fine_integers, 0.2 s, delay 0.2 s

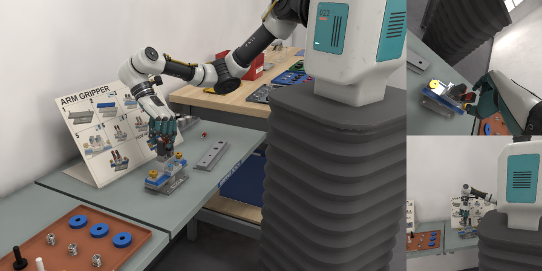R 372 -311 151, 17 11 -98, -48 88 2, 22, tips 15 21 125, 15 73 126, 7 43 74, -10 40 66, -22 39 59. Base. Camera 747 564 591, -47 -79 -41, -86 51 -1
37162,-31109,15059,-7330,28518,975,2232,1471,2086,12461,1548,7293,12578,664,4343,7351,-987,4013,6579,-2166,3892,5926,0,0,0

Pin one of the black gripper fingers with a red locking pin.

37153,-31063,19240,-7331,28515,970,2190,1484,2095,12463,1448,7192,12578,665,4348,7305,-988,4017,6594,-2165,3945,5889,-2,2,0
